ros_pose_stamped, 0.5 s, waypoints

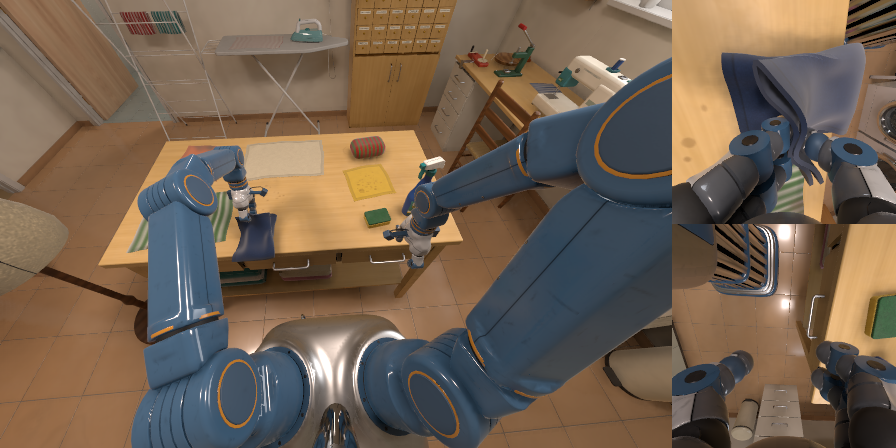R 328 -231 1052, 0 0 -100, 100 0 0, 56, tips 0 -40 116, 15 39 118, -15 39 118. L 567 279 946, -28 -1 -96, -96 0 28, 0, tips 0 22 115, 15 1 115, -16 1 115. Camera 51 -5 1613, 56 -4 -83, -7 -100 0
right_pose: {position: {x: 0.3282, y: -0.2310, z: 1.0517}, orientation: {x: -0.706, y: -0.708, z: -0.001, w: 0.000}}
right_gripper: {position: 0.0564}
right_thumb: {thumb_x: 0.0000, thumb_y: -0.0402, thumb_z: 0.1162}
right_index: {index_x: 0.0153, index_y: 0.0387, index_z: 0.1175}
right_middle: {middle_x: -0.0153, middle_y: 0.0388, middle_z: 0.1176}
left_pose: {position: {x: 0.5669, y: 0.2793, z: 0.9456}, orientation: {x: 0.702, y: -0.699, z: -0.097, w: 0.102}}
left_gripper: {position: 0.0000}
left_thumb: {thumb_x: 0.0000, thumb_y: 0.0225, thumb_z: 0.1147}
left_index: {index_x: 0.0153, index_y: 0.0006, index_z: 0.1152}
left_middle: {middle_x: -0.0155, middle_y: 0.0012, middle_z: 0.1148}

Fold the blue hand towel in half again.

right_pose: {position: {x: 0.3285, y: -0.2309, z: 1.0516}, orientation: {x: -0.706, y: -0.708, z: -0.001, w: 0.000}}
right_gripper: {position: 0.0562}
right_thumb: {thumb_x: 0.0000, thumb_y: -0.0396, thumb_z: 0.1161}
right_index: {index_x: 0.0153, index_y: 0.0388, index_z: 0.1175}
right_middle: {middle_x: -0.0153, middle_y: 0.0389, middle_z: 0.1176}
left_pose: {position: {x: 0.5820, y: 0.2798, z: 0.9109}, orientation: {x: 0.703, y: -0.700, z: -0.090, w: 0.093}}
left_thumb: {thumb_x: 0.0000, thumb_y: 0.0152, thumb_z: 0.1112}
left_index: {index_x: 0.0154, index_y: 0.0062, index_z: 0.1111}
left_middle: {middle_x: -0.0153, middle_y: 0.0046, middle_z: 0.1129}
